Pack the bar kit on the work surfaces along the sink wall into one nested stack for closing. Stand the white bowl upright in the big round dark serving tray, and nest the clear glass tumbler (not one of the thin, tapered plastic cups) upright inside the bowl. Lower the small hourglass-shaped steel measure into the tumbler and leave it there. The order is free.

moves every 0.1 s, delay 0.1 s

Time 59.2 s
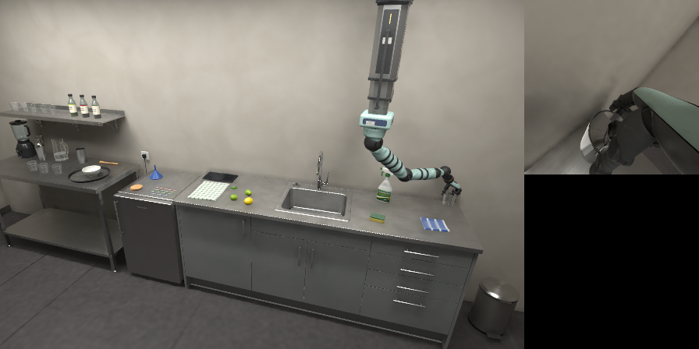C523 R853770790499599515600500505092t515493624i525600625m505600625r489540566l473537560e746717758

hold
hold
Rt500501500i500498500m500498500
Rt500505500i499495500m500495500
Ri500495500m500495500
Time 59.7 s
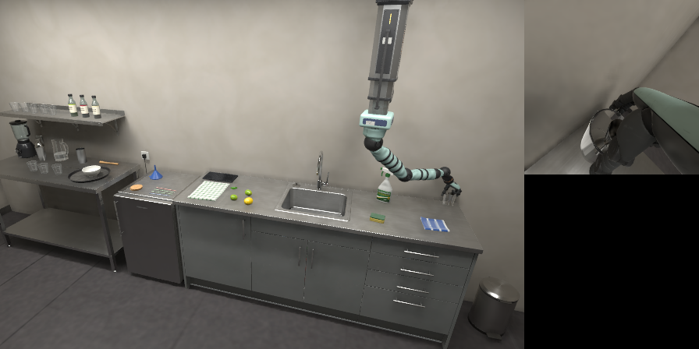C523 R853770790499599515600500505088t515495625i525598625m505598625r489540566l473537560e746717758

Rt500504500i500495500m500495500
Rt500504500i500495500m500495500
Rt500504500i500495500m500495500
Rt500504500i500500501m500500501
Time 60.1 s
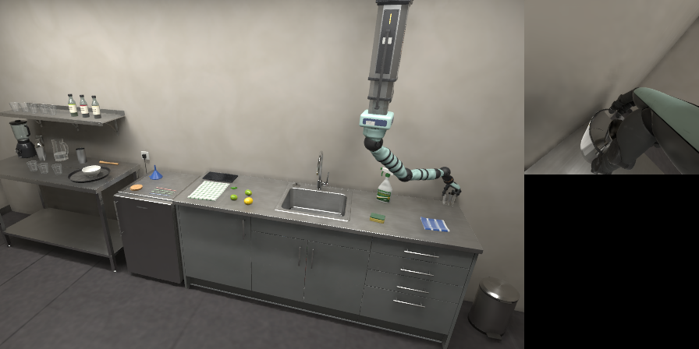C523 R853770790499599515600500505076t515501625i525592625m505593625r489540566l473537560e746717758

Rt500504500i500502500m500502500
Rt500504500i500496500m500497500l500500499
Rt500516500i499489500m500490499r500500498l500500498
Rt501527498i499484500m500484498r500500497l500500497
Rt501531498i499484500m500485498
Rt502532497i499483499m500484498r500500497l500500498
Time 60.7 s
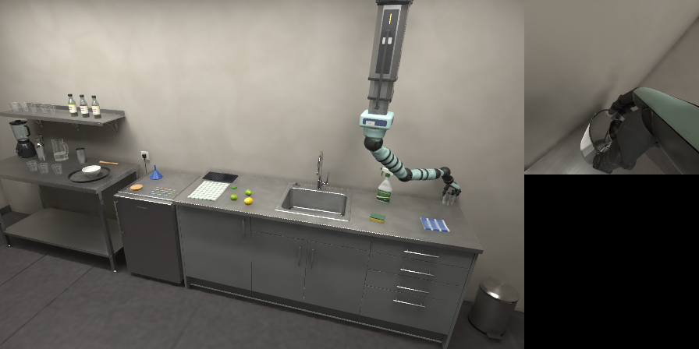C523 R853770790499599515600500505071t515504625i524590626m505591625r489540564l473537557e746717758

Rr500500497l500500498
Rl500500498
Rr500500497l500500498
hold
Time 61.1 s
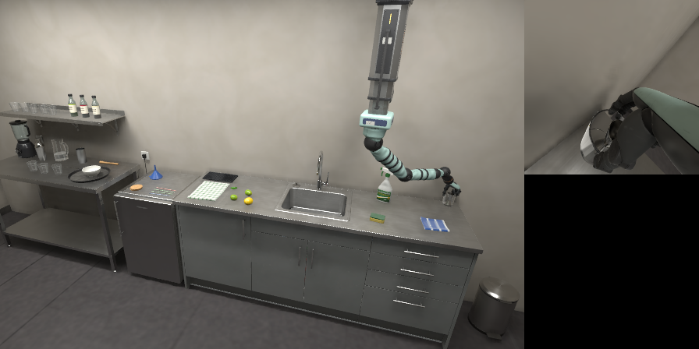C523 R853770790499599515600500505071t515504625i524589625m505590625r489540560l473537555e746717758

Rr500501497l500501498
hold
R500498500
R500493500r500501498l500501498
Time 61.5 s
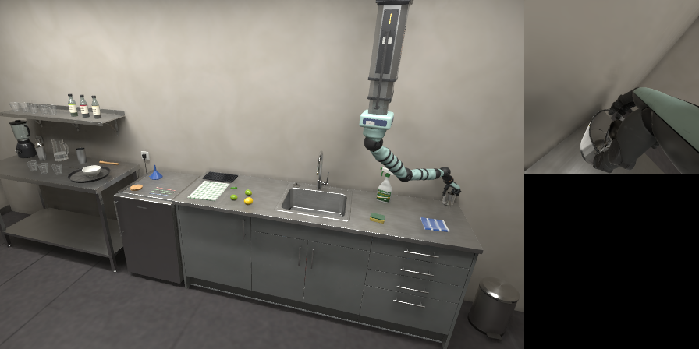C523 R853770790499599515600500505071t515504625i524589625m505590625r488541557l473538553e746717758

R500486500
R500473500
R497460499
R490454497
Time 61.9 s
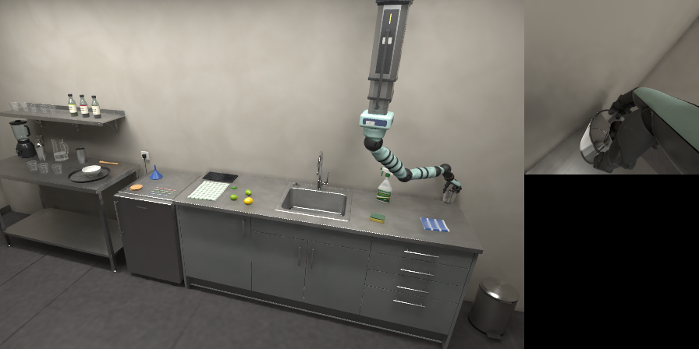C523 R852759790500599515600500504071t514504625i524589625m505590625r488542556l472539551e745718758

R481456495
R472466493t504532496r500501500l500501500
R470474492
R475483493
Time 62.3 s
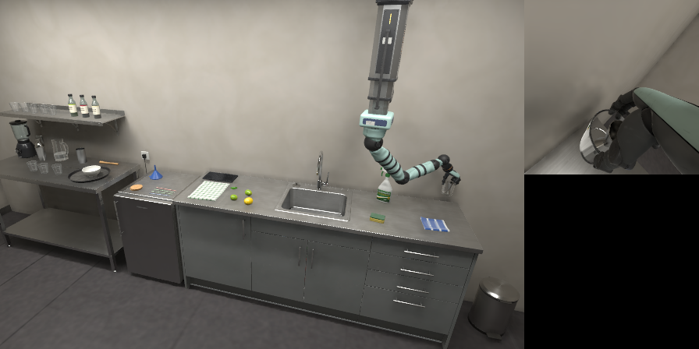C523 R841744787500599515600499504071t515504625i524589625m505590625r488543556l472540551e739723756

R484489496
R493495499
R498498500
hold
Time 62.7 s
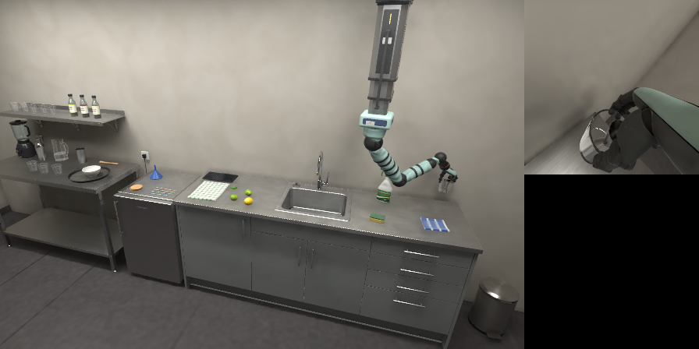C523 R837741786500599515600500505071t516504625i524590625m505590625r488543556l472540551e737725756

hold
hold
B499501500
B497503500
B494506501
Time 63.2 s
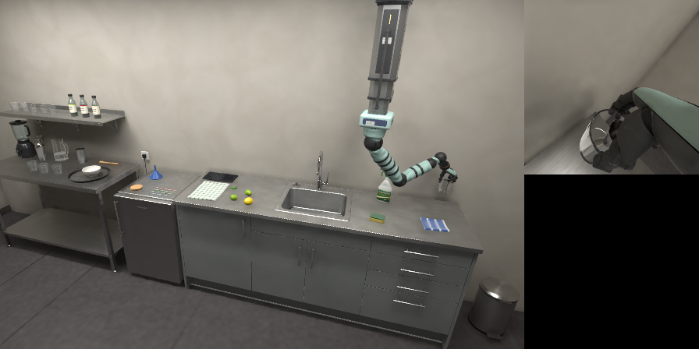C523 R836741786499599515600500505071t516504625i524590625m505590625r488543556l472540551e737725756

B492509501
B489511501
B487513501
B485516502
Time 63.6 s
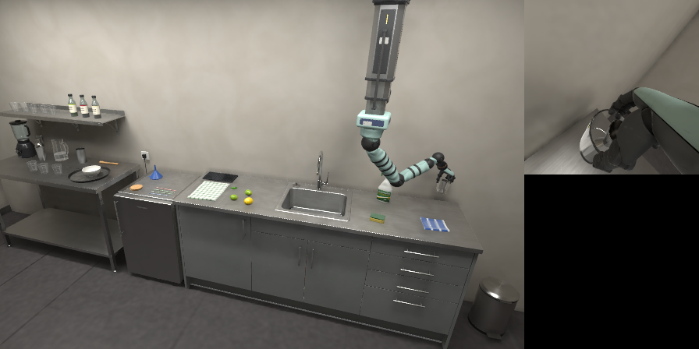C523 R830741784499599515600500505071t516504625i524590625m505590625r488543556l472540551e730725754

B483518502
B481520502
B478522502
B476524503
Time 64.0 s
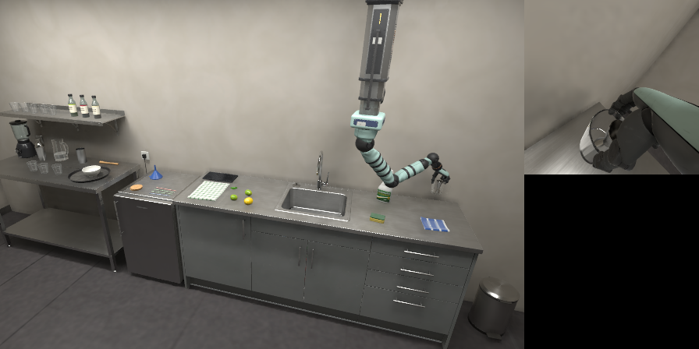C523 R818741782499599515600500506071t516504625i524590625m505590625r488543556l472540551e719725751

B474527503
B472529503
B470531503
B468533504
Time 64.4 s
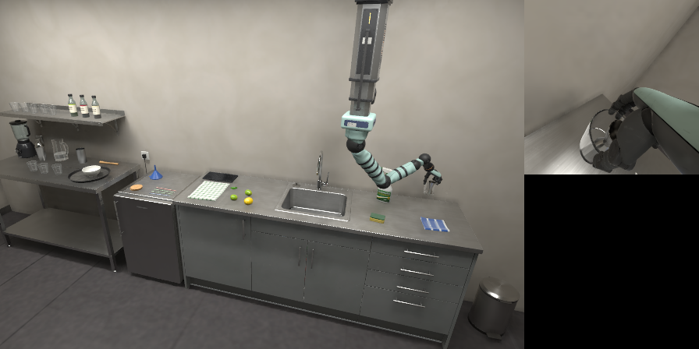C523 R801741777499599515600500507071t516504625i524590625m505590625r488543556l472540551e702725745

B467535504
B465536504
B463538504
B461540504
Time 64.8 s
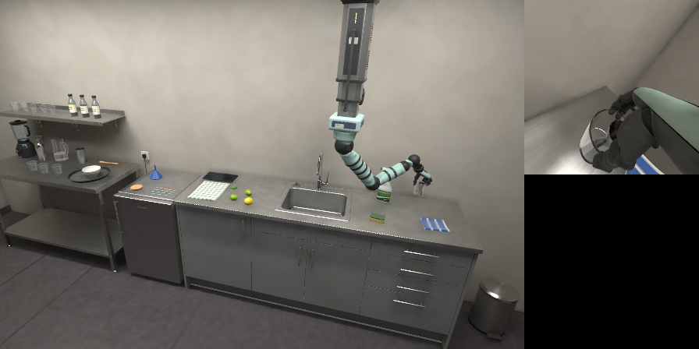C523 R779741772499599515600500508071t516504625i524590625m505590625r488543556l472540551e681725739

B459542504
Rt502532497 B458543505
B457544505
B455546505
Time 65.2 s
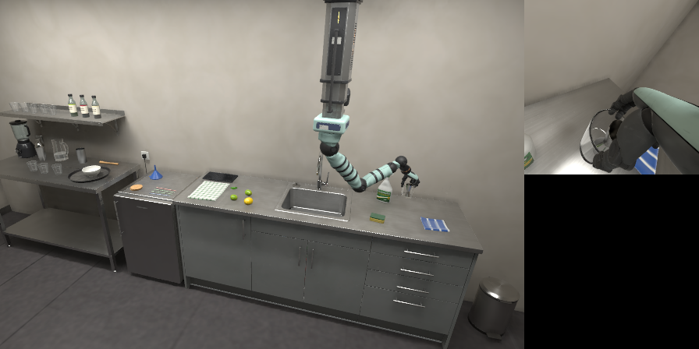C523 R754741765499599515600500509071t515504625i524589625m505590625r488543556l472540551e656725730

B454547505
B453548505
B452549505
B451550506
